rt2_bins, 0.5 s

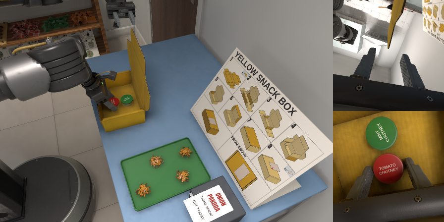R 528 3 826, 37 0 -93, 0 -100 0, 60. L 651 175 1062, 1 -100 0, 100 1 -9, 45. Base. Camera 543 -664 1528, 20 61 -77, 95 -31 0

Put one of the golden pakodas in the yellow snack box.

0 128 108 187 128 128 128 116 128 128 128 128 128 128 150 128 128 128
